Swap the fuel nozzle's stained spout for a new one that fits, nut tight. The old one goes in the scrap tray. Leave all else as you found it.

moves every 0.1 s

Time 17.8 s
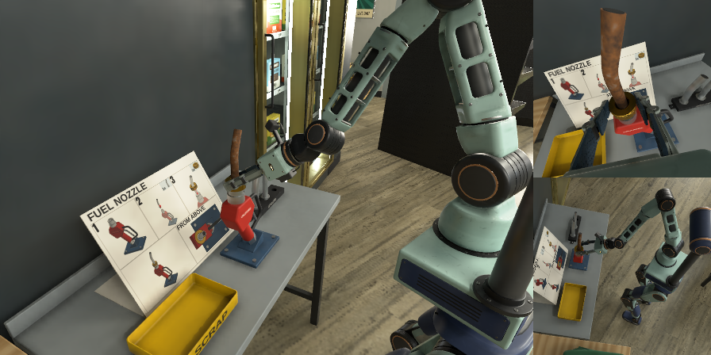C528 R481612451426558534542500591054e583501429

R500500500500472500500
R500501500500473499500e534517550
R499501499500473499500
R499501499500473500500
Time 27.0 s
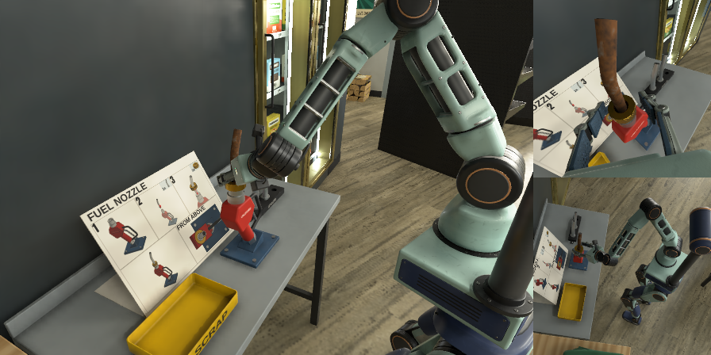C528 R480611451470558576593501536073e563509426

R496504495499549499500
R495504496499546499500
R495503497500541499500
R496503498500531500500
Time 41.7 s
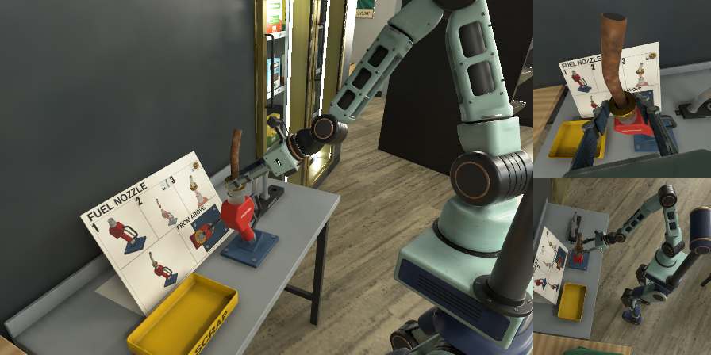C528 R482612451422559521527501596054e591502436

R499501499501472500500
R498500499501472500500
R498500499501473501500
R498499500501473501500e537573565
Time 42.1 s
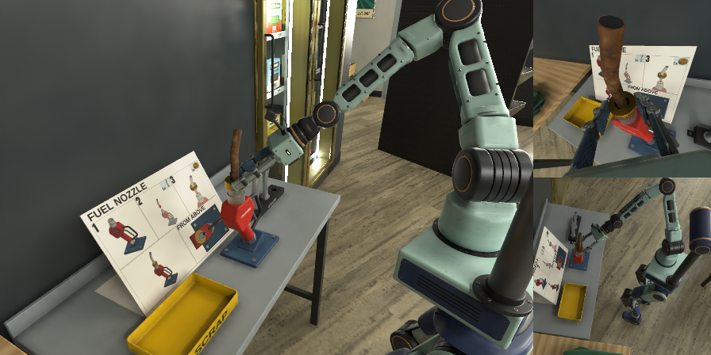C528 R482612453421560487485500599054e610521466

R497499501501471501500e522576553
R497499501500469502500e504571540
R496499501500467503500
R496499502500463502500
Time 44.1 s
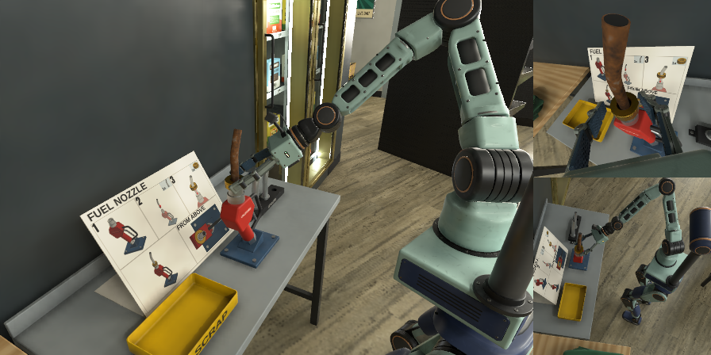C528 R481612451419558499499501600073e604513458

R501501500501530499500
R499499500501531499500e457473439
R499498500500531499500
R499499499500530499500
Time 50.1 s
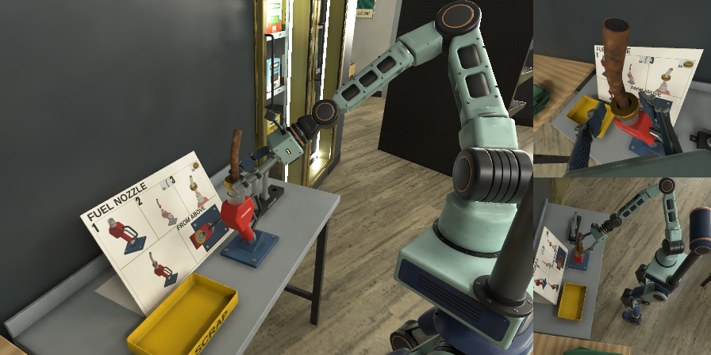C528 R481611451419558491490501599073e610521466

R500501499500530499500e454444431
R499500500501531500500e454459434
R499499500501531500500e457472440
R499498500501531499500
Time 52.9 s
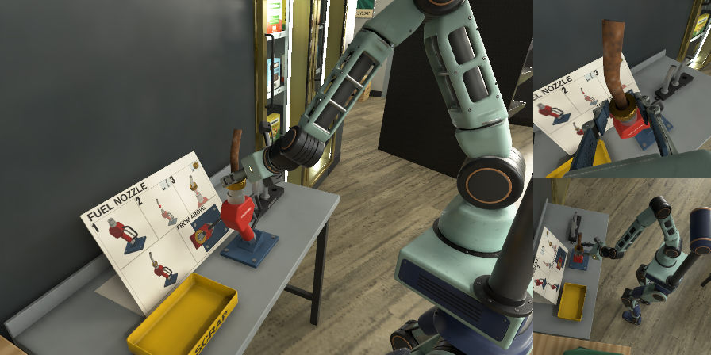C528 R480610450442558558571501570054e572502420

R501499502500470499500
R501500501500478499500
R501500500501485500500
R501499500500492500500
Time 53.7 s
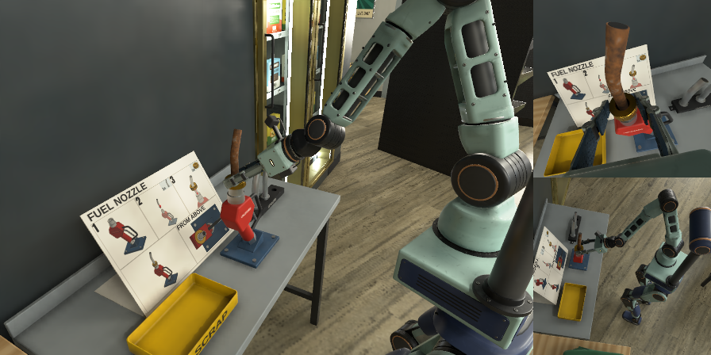C528 R481610451428559537546500589054e585499425

hold
hold
hold
R499499500
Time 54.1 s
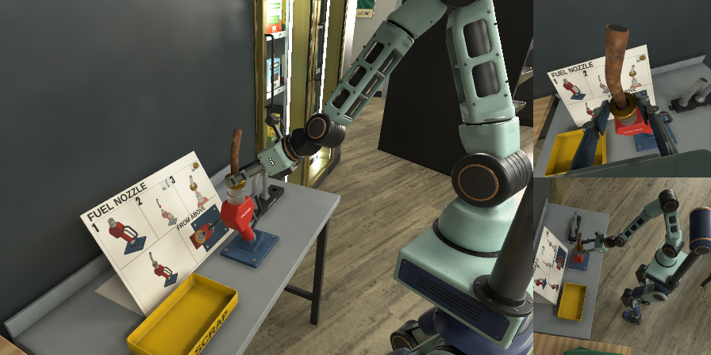C528 R481609451428559537546500589054e585498425

hold
hold
R500499499
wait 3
R499492501500497500500
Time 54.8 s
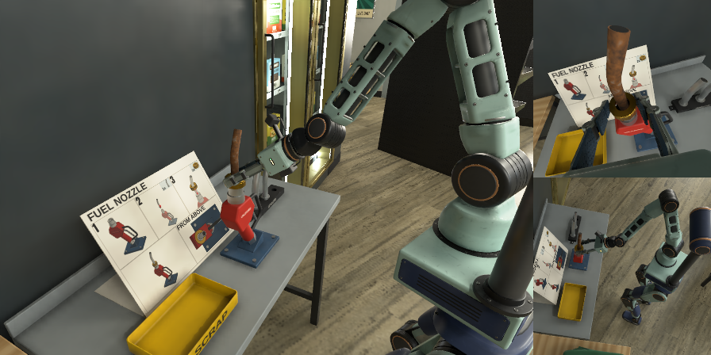C528 R481609451428559537546500589054e585498424

R499483501500494500500
R498473500499490500500
R498469501498489501500
R500474503495491502500
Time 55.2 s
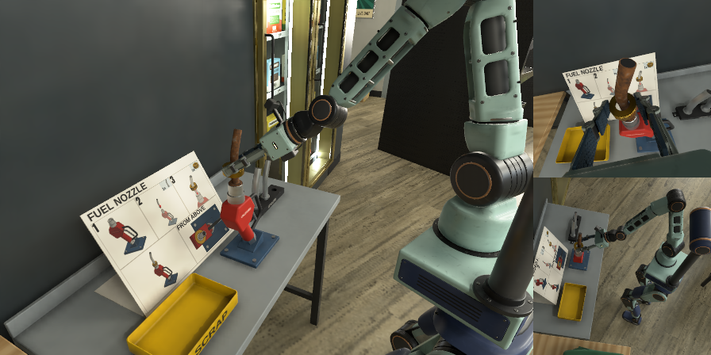C528 R480599451424559527534502594054e595495421

R502483503492494504500
R501485503490495506500
R501484503490495507500
R502478506491494507500
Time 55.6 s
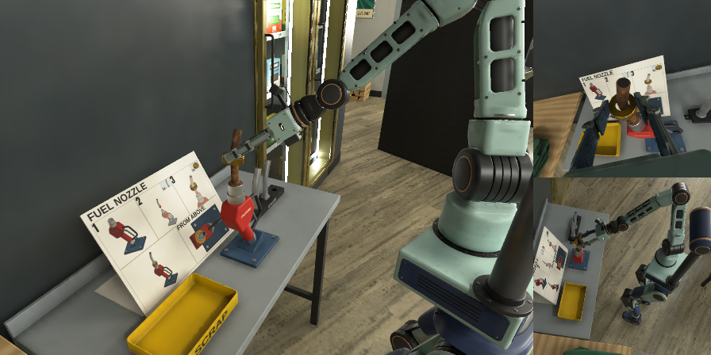C528 R481592452419557513526516595054e607498433

R503471509492492507500
R505465513495491506500
R506465514499490504500e536525530
R507468514501490503500e527518519
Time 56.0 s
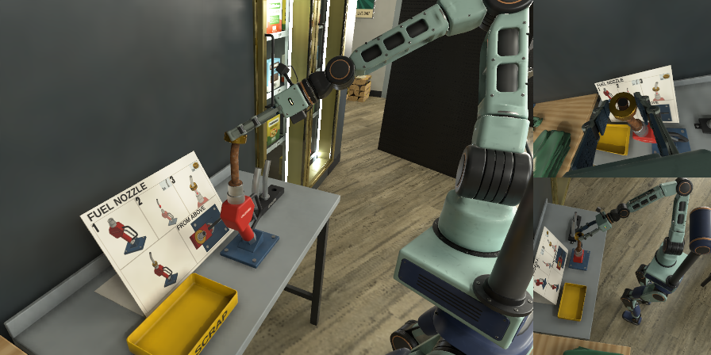C528 R484578457414551498513524596054e624508450

R507470514501491503500e521514513
R509480520502495501500e515510508
R513494528503500499500
R516512532504504498500
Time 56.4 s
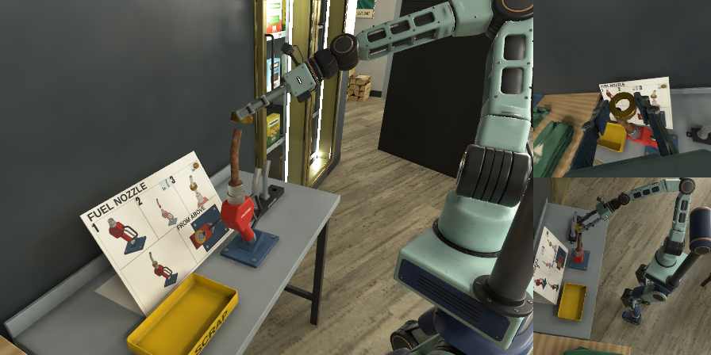C528 R488570466414550493505521598054e632512453

R518531532504507497500
R518546529503510497500
R518556526503511496500
R518560523504511496500
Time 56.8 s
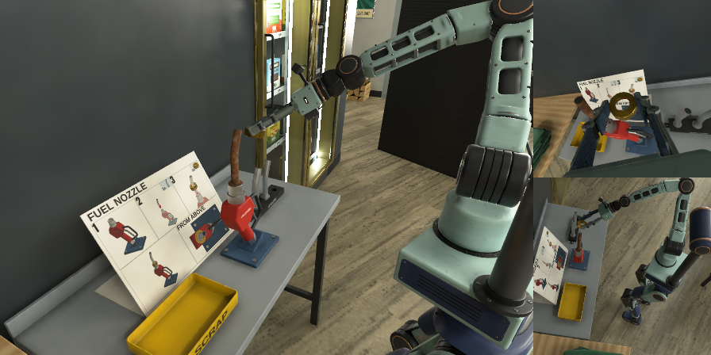C528 R496588479416554506518516597054e632514455

R518562523504512496500
R518561523504512496500e478505513
R519561523504512496500e475509516
R518561523503512496500e474515521
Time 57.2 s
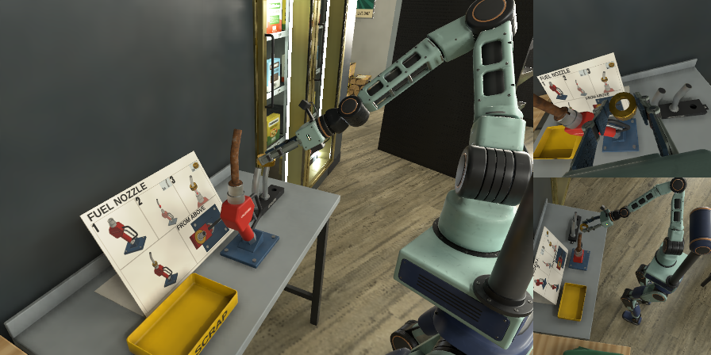C528 R502612488420556522532510594054e625518462

R518561523503511496500e475523525
R518561523503511496500e477530528
R517561522503510497500e479538530
R516563520503509497500e483545530
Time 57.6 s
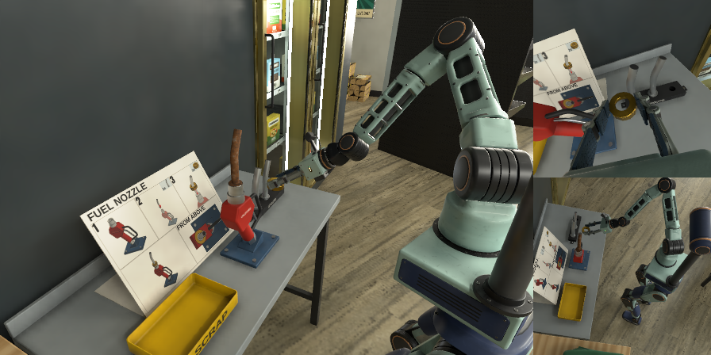C528 R511642499428559538549503587054e616532475

R513562518502507497500
R510557514501504498500
R507550509
R504539504500501500500
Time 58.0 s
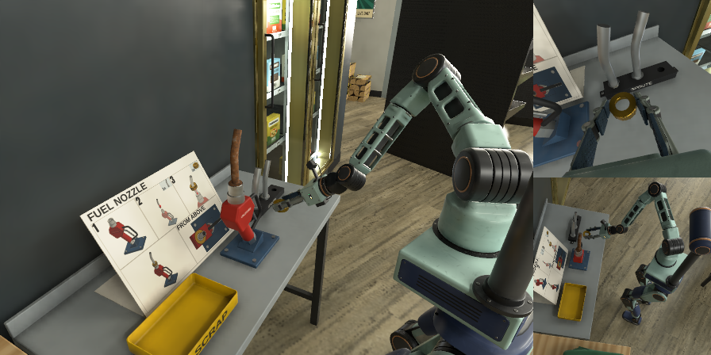C528 R516667505432559544554500584054e614555486

R501525501
R500514500
hold
hold
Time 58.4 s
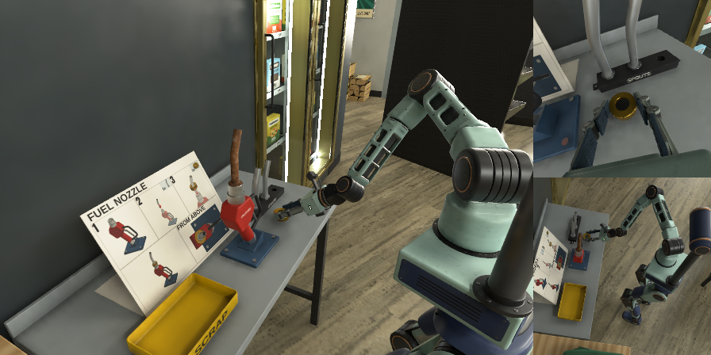C528 R516675505433559544555500584054e613562488

hold
hold
R500500500
R500502500
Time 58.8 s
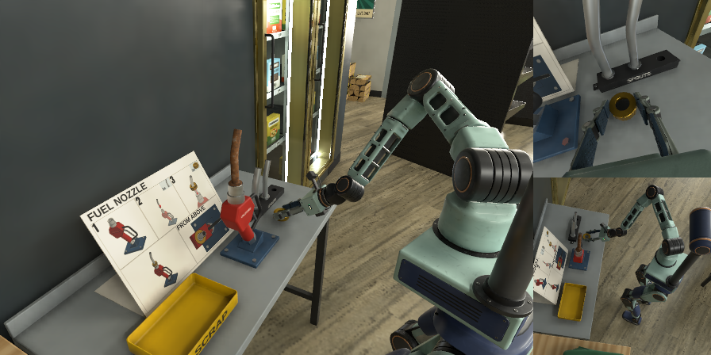C528 R516675505433559544555500584054e613562488

R500503500
R500503500
R501503500
R501503500e496501500
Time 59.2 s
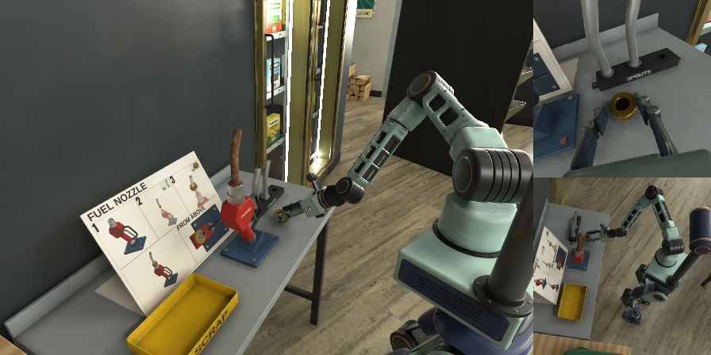C528 R516676505433559544555500584054e613564488

R500503500e495501500
R500504500e499503501
R500499500
hold
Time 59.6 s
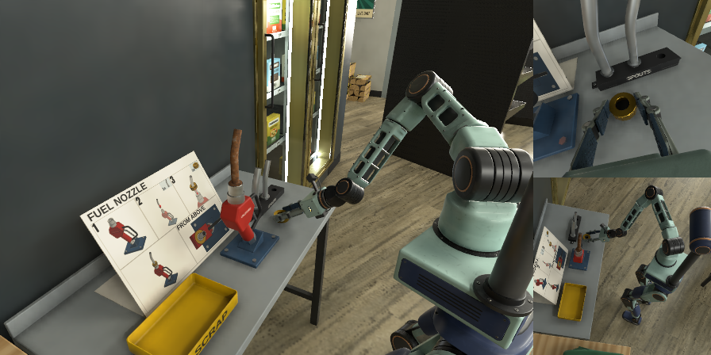C528 R516676505433559544555500584054e613564488

hold
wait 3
R500500500500500500519
hold
hold
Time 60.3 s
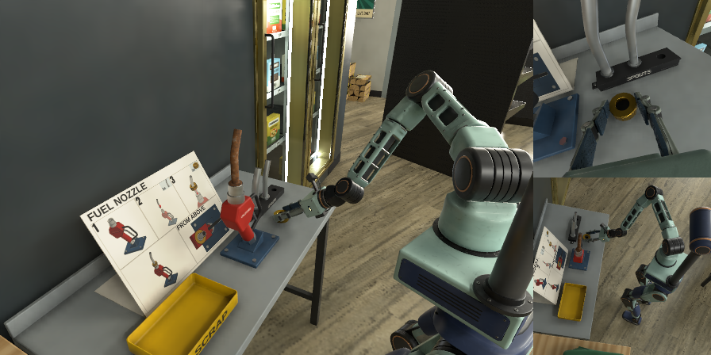C528 R516676505433559544555500584060e613563488

hold
hold
hold
R501496500
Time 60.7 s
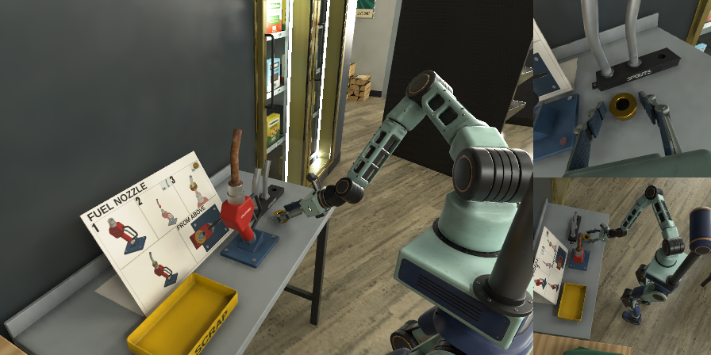C528 R516676505433559544555500584073e613563488

R501488500
R500476498
R499464495500501500503
R499452490501502501493e499454484
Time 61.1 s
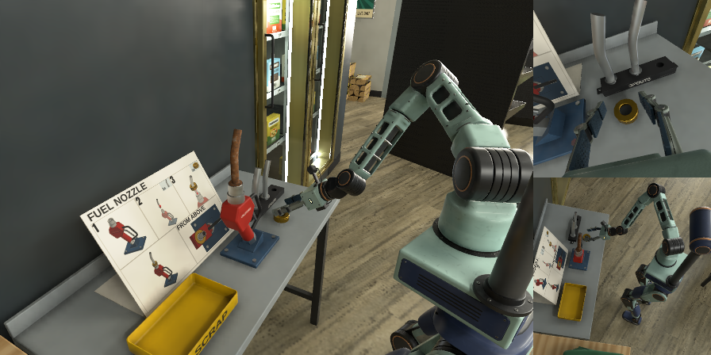C528 R516667505433559545555500583073e614554485

R500443485501503501500e498446477
R500438482501503501484e499440470
R499435480501503501500e499437462
R498436478499502500478e498435450
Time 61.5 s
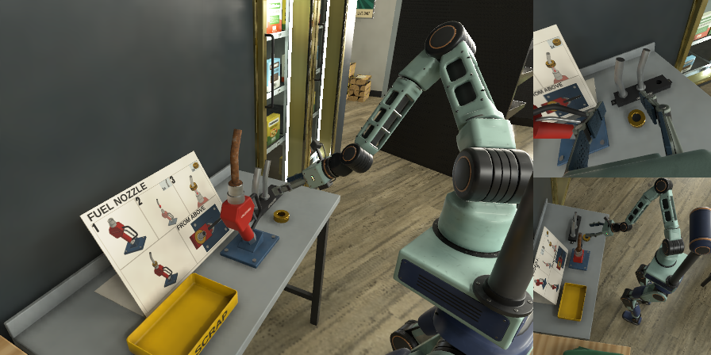C528 R516640497434558548559499581073e613529472

R496439476497501499500e497435438
R491443471497500497488
R486447464497499496500
R480453457498498497500
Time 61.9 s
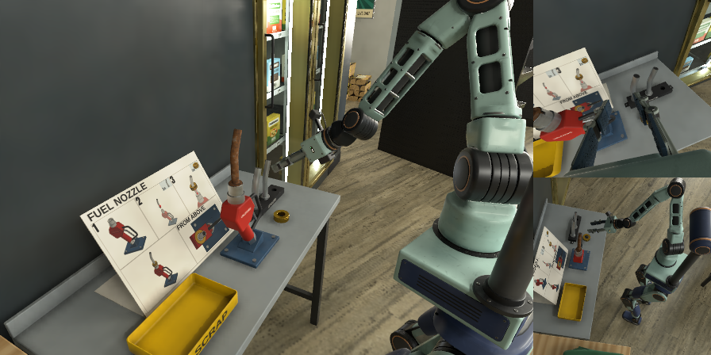C528 R512615485437562546559501580050e610502442

R475461452500497498500
R471471449501496500500
R467477447502494502500
R467482449503493504503
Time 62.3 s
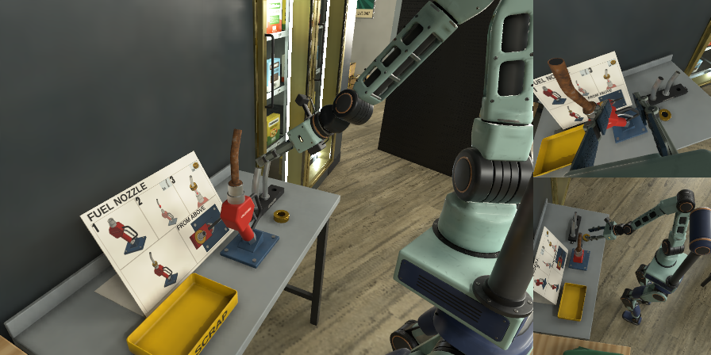C528 R500600463434562543555500584050e603493414

R469485456504493505500
R471492469503494506494
R472501486502495506500
R475508499501496505491
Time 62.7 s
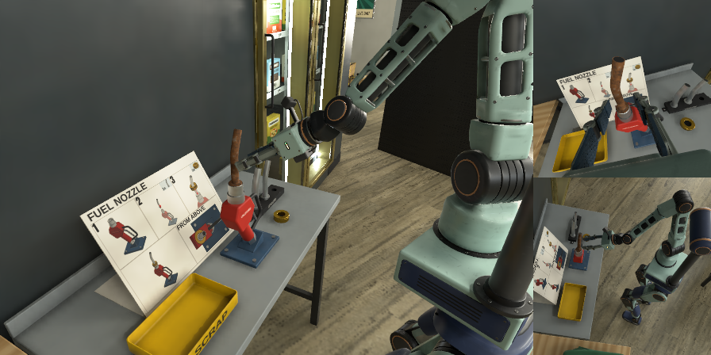C528 R488597449426554541548499588050e599494420

R480509505501498504500
R489506504501499502465
R496503502
hold
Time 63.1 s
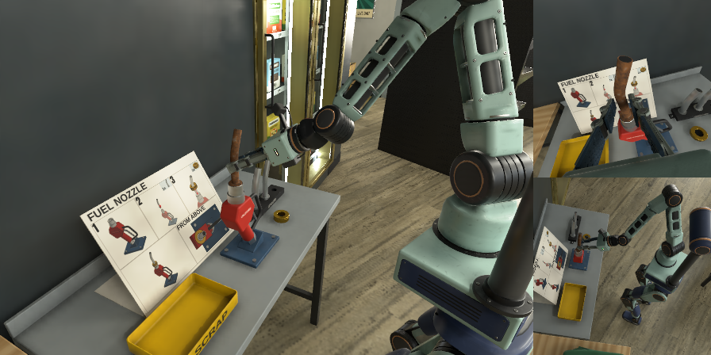C528 R482600450424552540546500589024e594499432

hold
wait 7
R500501500
hold
hold
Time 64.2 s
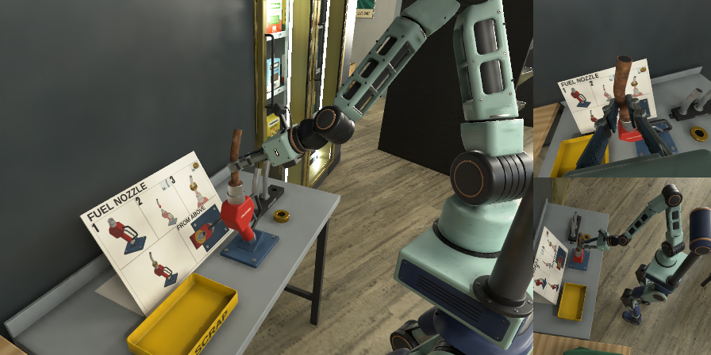C528 R482600450424551540546500589020e594499432

R500492500
R500483500
R500476499
R497475497499501500500
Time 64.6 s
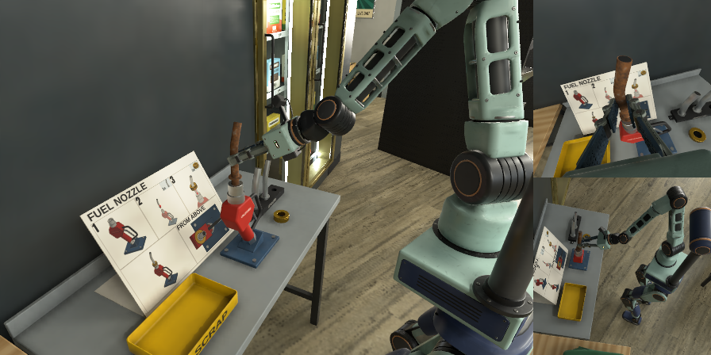C528 R482594450424552539546500589020e598496424

R488478491497503499500
R480484484494506497500
R475493477490508496500
R475501474487509495500
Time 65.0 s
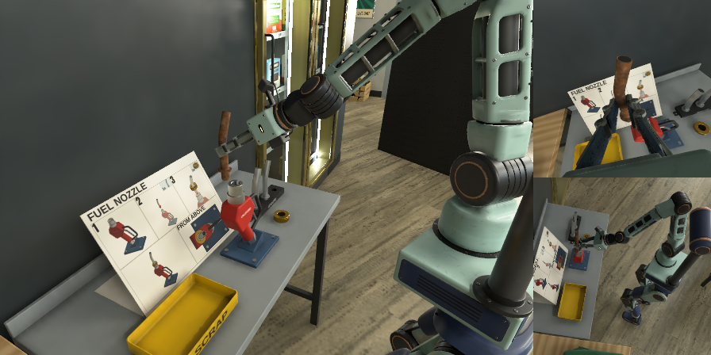C528 R474586443429558540553506585020e595494416

R479515472483511494500
R484532468478514492500
R488545465475516490500e454529541
R489550464473517489500e452534538
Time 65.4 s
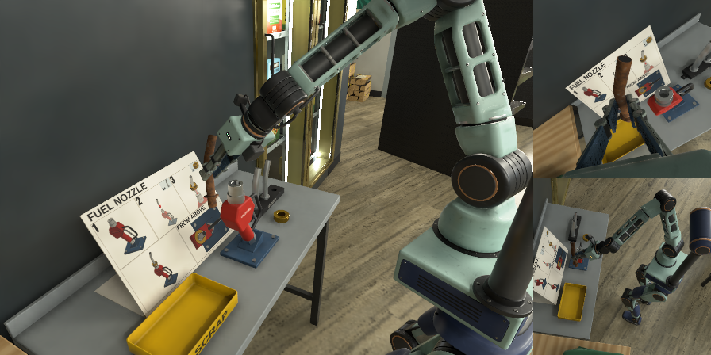C528 R467599430445577532570522568020e579503430

R490552464472518489500
R490551464472517490500
R490549465473517490500
R489549465472517489500
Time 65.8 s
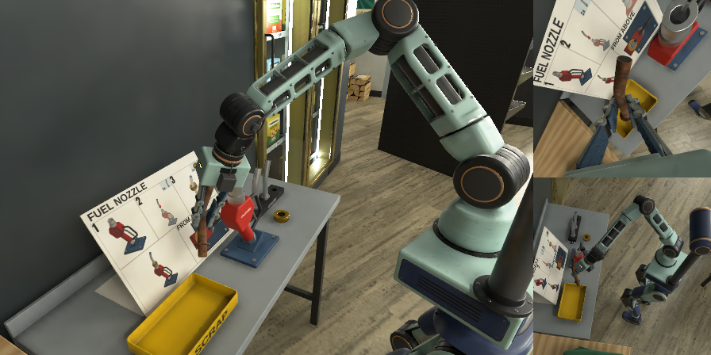C528 R462621414466594508589530534020e559520441

R488547467473517490500
R487547469473517490500
R486546472472517490500
R485543476472516490500
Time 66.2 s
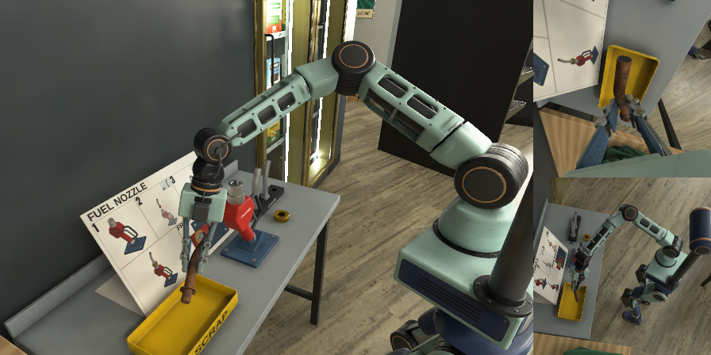C528 R457643400481595476598520499020e546544450

R485538481474515491500
R486533487478513492500
R489527492484510494500
R493519496491506497500
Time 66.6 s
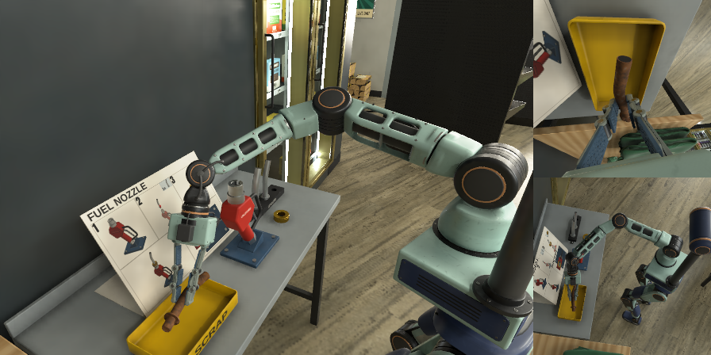C528 R451658394486585449597502476020e540568454

R497512498496503499500
hold
R500501501
hold
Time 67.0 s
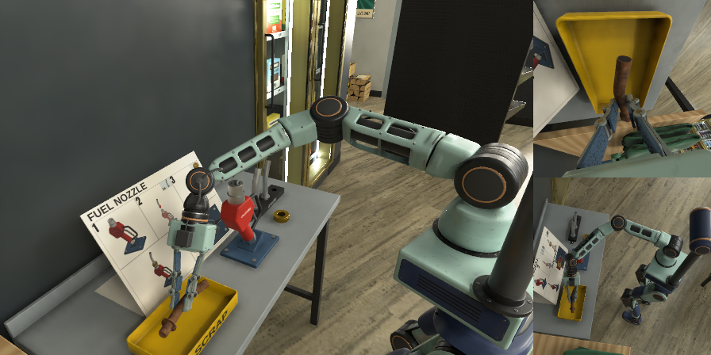C528 R450661393485583446596500474020e540572455

hold
R499505500
R499512500
R500519500
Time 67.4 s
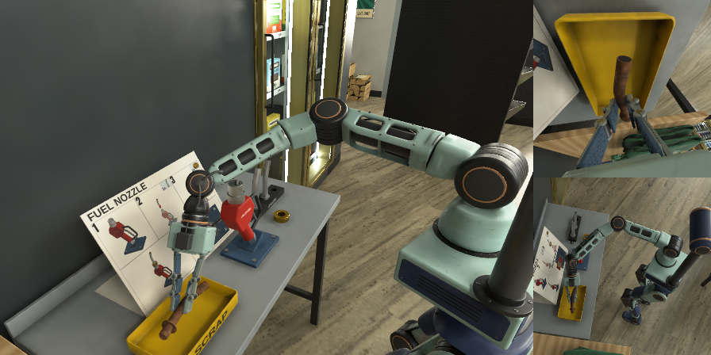C528 R450664393485583446597500474020e539574454

R500522500
R500519500
R500514500
R500507500
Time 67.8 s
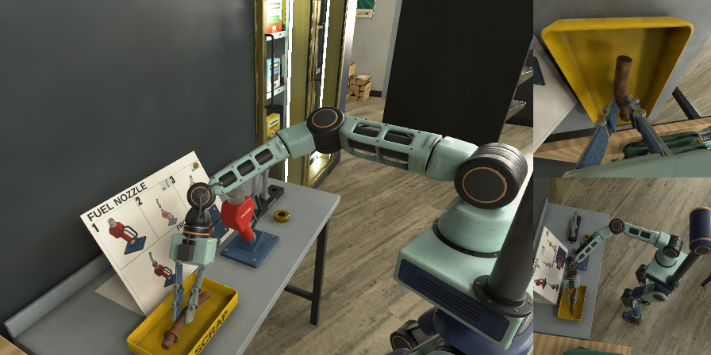C528 R450672393485583446597500474020e538579454

hold
hold
hold
R500500500
R500502500
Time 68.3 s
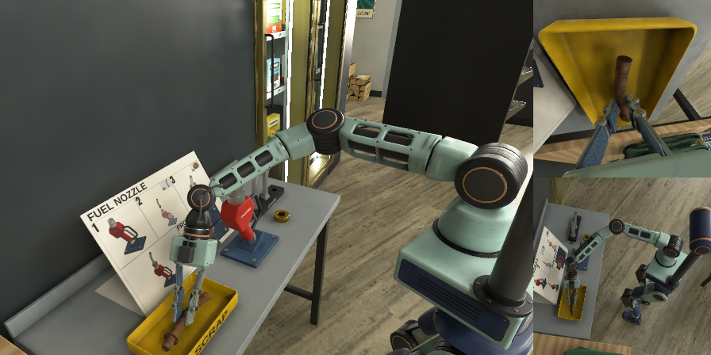C528 R450673393485583446597500474020e538579454

R500504500
R500505500
R500505500
R500504500
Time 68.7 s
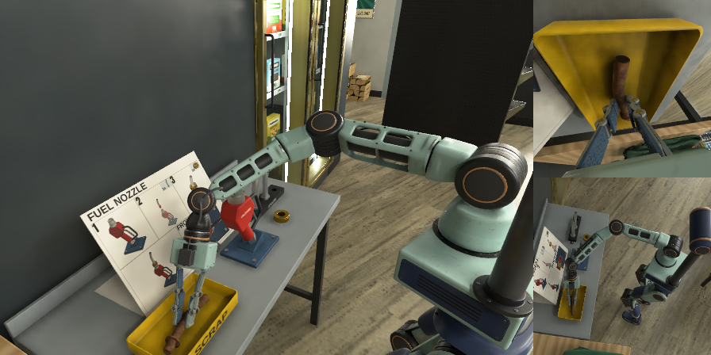C528 R450675393485583446597500474020e538581453

R499504500
R500505500
R500505501
R500505501
